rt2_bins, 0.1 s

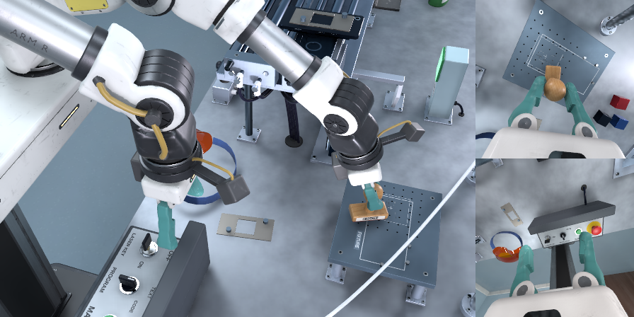R 434 -75 1063, 0 0 -100, 0 -100 0, 72. L 662 157 920, 33 9 -94, 25 -97 0, 27. Camera 640 -423 1566, -24 65 -72, 95 32 -3

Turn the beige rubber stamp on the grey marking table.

0 128 128 128 128 128 128 0 128 127 128 128 127 114 255
